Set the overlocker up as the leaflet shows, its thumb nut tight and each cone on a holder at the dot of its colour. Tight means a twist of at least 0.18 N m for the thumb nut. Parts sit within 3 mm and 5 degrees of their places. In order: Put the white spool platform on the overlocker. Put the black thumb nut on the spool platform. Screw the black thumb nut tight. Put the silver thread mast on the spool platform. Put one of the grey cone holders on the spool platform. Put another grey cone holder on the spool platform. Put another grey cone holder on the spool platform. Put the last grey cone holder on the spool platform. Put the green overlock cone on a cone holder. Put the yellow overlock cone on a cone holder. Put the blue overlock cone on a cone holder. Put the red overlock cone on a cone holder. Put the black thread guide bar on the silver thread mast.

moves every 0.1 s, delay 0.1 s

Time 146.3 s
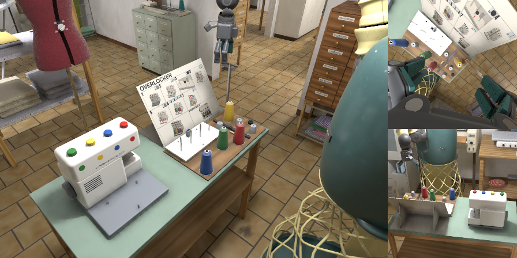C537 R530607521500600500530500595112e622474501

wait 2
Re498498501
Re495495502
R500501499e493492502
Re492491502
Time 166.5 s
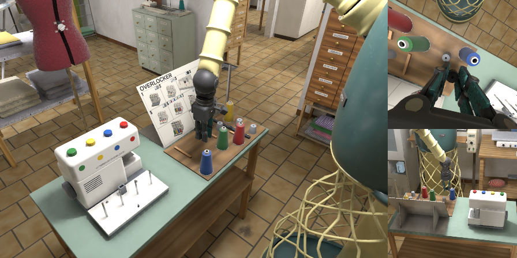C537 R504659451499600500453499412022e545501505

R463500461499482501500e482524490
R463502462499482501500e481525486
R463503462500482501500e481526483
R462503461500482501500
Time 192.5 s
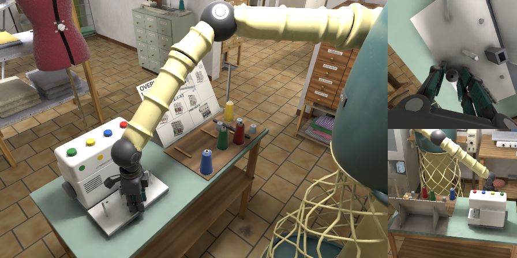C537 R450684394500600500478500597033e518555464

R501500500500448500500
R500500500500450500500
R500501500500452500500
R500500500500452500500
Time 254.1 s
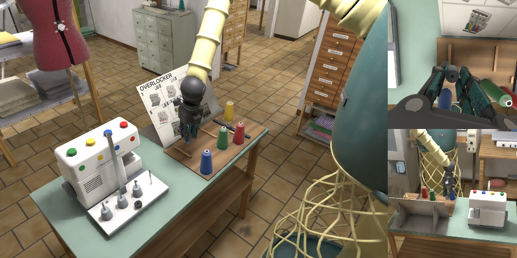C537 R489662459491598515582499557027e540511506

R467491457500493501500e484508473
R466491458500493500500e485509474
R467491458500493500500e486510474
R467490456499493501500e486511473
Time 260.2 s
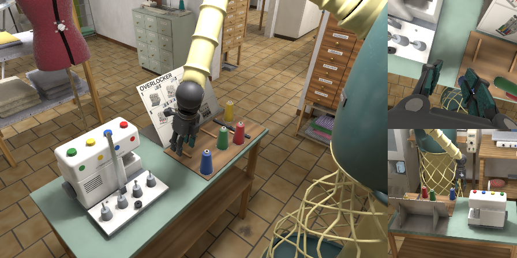C537 R493655439487598512568500574052e540504499

R538500537e520488527
R537500539e521489528
R537500538e523490529
R537500537e523492530
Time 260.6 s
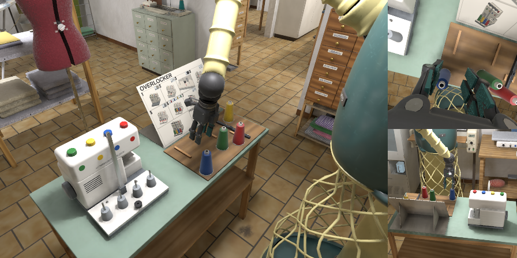C537 R509655456487598512568500574052e550499511

R537500537e525494532
R537501538
R535503537
R525508527
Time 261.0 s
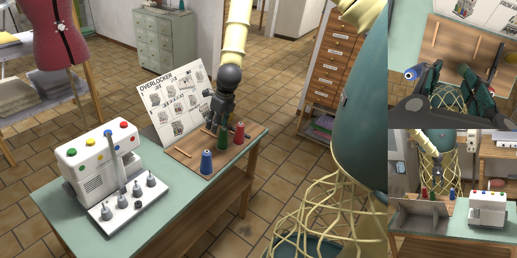C537 R525655472487598512568501574052e562497526

R513513515
R505510505
hold
R500500499
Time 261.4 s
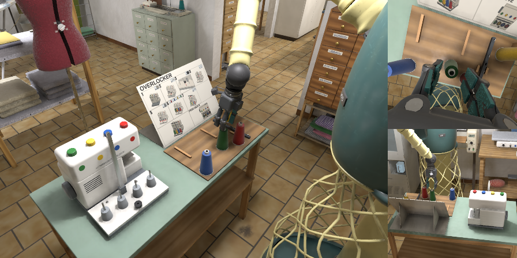C537 R531659478487598512568500574052e563500530

hold
R500502500
R500510500
R501519499
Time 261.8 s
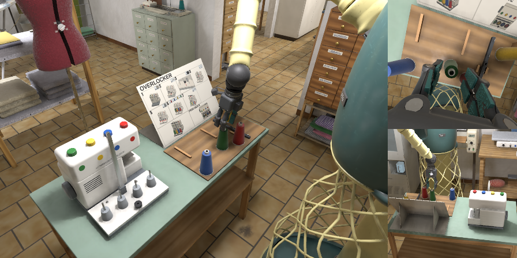C537 R531660478487598512568500574052e562502530

R500523499
R499523500
R500517500
R501510499500500501477
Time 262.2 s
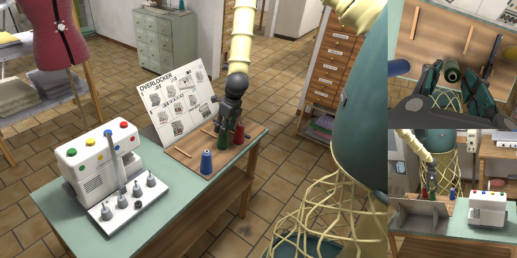C537 R531669478487598512568500574052e557511531

hold
R501500500500500500500
hold
R500498499
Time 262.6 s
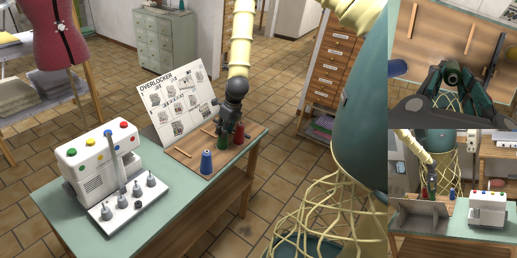C537 R531671478487598512568500574035e557512532

R500490499500500500492
R500481499
R501477499
R501479500
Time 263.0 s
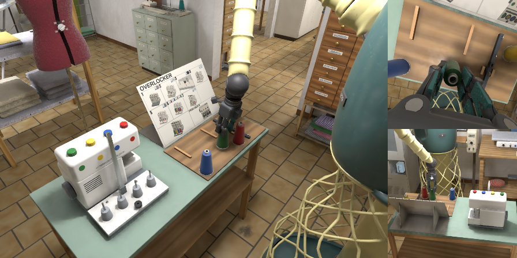C537 R531666478487598512568500574035e560506531

R500487500
R500495500
hold
hold
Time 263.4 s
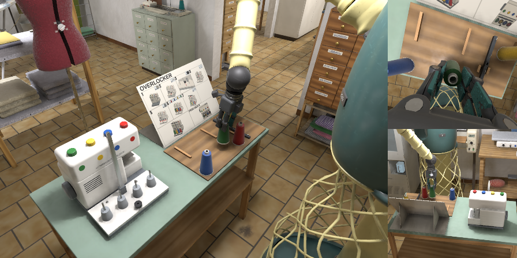C537 R531661478487598512568500574035e562502530

R489496494
R476492487
R463489480
R454486474
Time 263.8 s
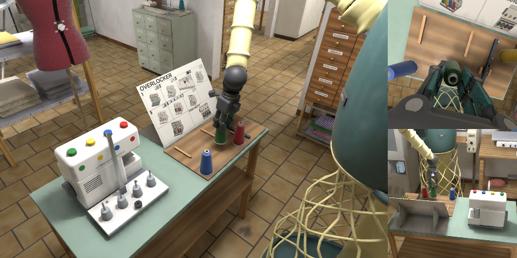C537 R525659474487598512568500574035e557500523

R452484472
R455484471500500501500
R457485470e486500478
R458486468e486504480
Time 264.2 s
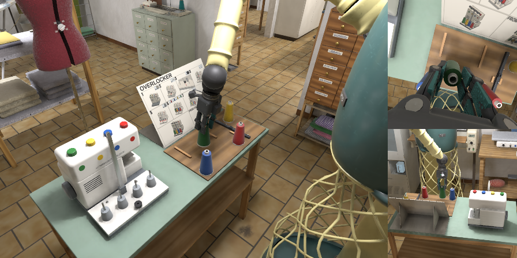C537 R504653462487598512568500574035e550497511

R458487466e485505478
R459487465e484506477
R460486463e484507477
R460486461e484508475
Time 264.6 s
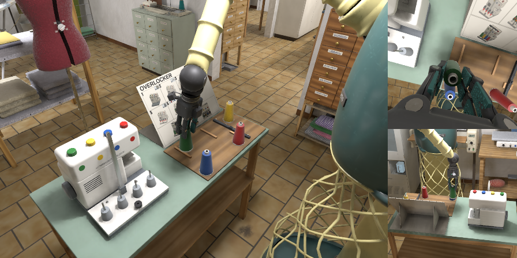C537 R486647448487598512568499574035e543500501

R461486461e484510474
R461485460e484510473
R462485459e484510472
R463485458e485511470
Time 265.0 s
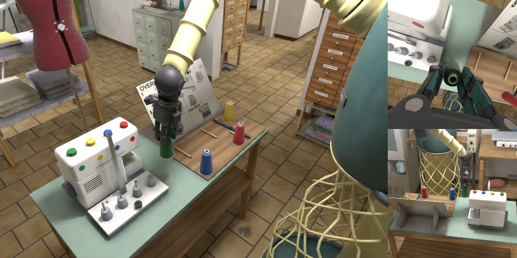C537 R469641431487598512568499574035e536505489

R464485459e486511469
R464485460e486513469
R464485460500500502500e487513468
R465486460e488515467
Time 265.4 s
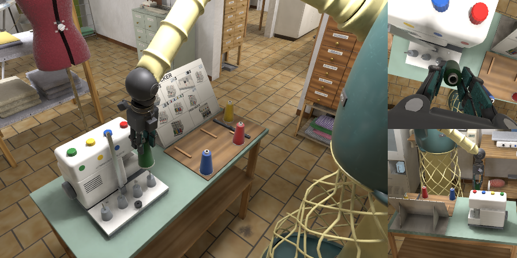C537 R453634413487598512568499574035e530511475

R465487460e488517464
R464489460e488520462
R464499460e487527459
R465510462e487535458
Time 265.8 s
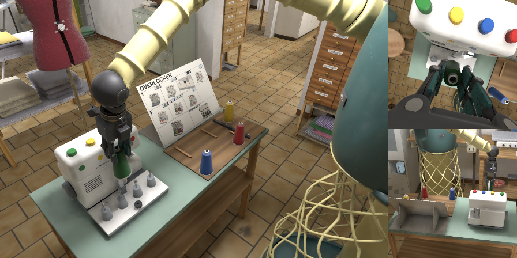C537 R438629396487598512568500574035e524521459

R472528470e488541463
R480542480e490543471
R490552489e492541480
R497554496e495536488
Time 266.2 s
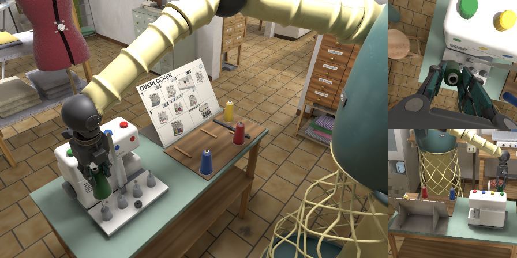C537 R427643384487598513568500573035e519539445

R500546499e497529493
R501535501e498522496
R501518501e498513498
R501506501e499504499
